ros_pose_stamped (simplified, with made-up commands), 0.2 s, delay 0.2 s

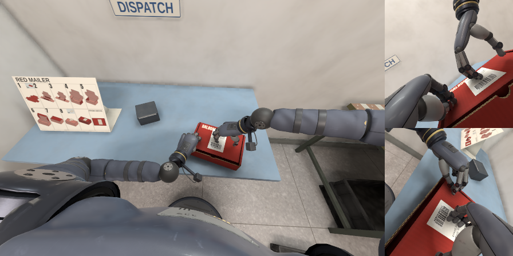R 445 -65 899, 4 -14 -99, 12 98 -13, 67, tips 15 6 124, 21 85 125, 3 91 125, -12 88 122, -28 90 109. L 424 70 886, 61 -15 -78, -76 17 -63, 0, tips 16 -51 122, 25 -55 126, 6 -55 126, -10 -41 59, -22 -41 54. Base. Camera 118 18 1439, 56 14 -82, 24 -97 0
right_pose: {position: {x: 0.4448, y: -0.0651, z: 0.8985}, orientation: {x: 0.058, y: 0.996, z: -0.067, w: 0.024}}
right_gripper: {position: 0.0667}
right_thumb: {thumb_x: 0.0148, thumb_y: 0.0064, thumb_z: 0.1239}
right_index: {index_x: 0.0209, index_y: 0.0854, index_z: 0.1253}
right_middle: {middle_x: 0.0033, middle_y: 0.0909, middle_z: 0.1252}
right_ring: {ring_x: -0.0124, ring_y: 0.0876, ring_z: 0.1219}
right_little: {little_x: -0.0277, little_y: 0.0896, little_z: 0.1091}
left_pose: {position: {x: 0.4243, y: 0.0700, z: 0.8859}, orientation: {x: -0.586, y: 0.738, z: -0.265, w: 0.205}}
left_gripper: {position: 0.0000}
left_thumb: {thumb_x: 0.0157, thumb_y: -0.0514, thumb_z: 0.1218}
left_index: {index_x: 0.0250, index_y: -0.0553, index_z: 0.1260}
left_middle: {middle_x: 0.0062, middle_y: -0.0545, middle_z: 0.1260}
left_ring: {ring_x: -0.0097, ring_y: -0.0415, ring_z: 0.0591}
left_little: {little_x: -0.0218, little_y: -0.0405, little_z: 0.0536}
base: {forward: 0.0000, left: 0.0000, turn_left: 0.000}

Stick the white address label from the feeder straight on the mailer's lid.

right_pose: {position: {x: 0.4424, y: -0.0901, z: 0.8923}, orientation: {x: 0.058, y: 0.995, z: -0.078, w: 0.018}}
right_gripper: {position: 0.0642}
right_index: {index_x: 0.0207, index_y: 0.0868, index_z: 0.1253}
right_middle: {middle_x: 0.0040, middle_y: 0.0829, middle_z: 0.1255}
right_ring: {ring_x: -0.0125, ring_y: 0.0874, ring_z: 0.1219}
right_little: {little_x: -0.0277, little_y: 0.0897, little_z: 0.1091}
left_pose: {position: {x: 0.4243, y: 0.0699, z: 0.8778}, orientation: {x: -0.587, y: 0.740, z: -0.258, w: 0.200}}
left_thumb: {thumb_x: 0.0153, thumb_y: -0.0516, thumb_z: 0.1217}
left_index: {index_x: 0.0231, index_y: -0.0490, index_z: 0.1239}
left_middle: {middle_x: 0.0059, middle_y: -0.0487, middle_z: 0.1238}
left_ring: {ring_x: -0.0098, ring_y: -0.0420, ring_z: 0.0586}
left_little: {little_x: -0.0215, little_y: -0.0405, little_z: 0.0530}
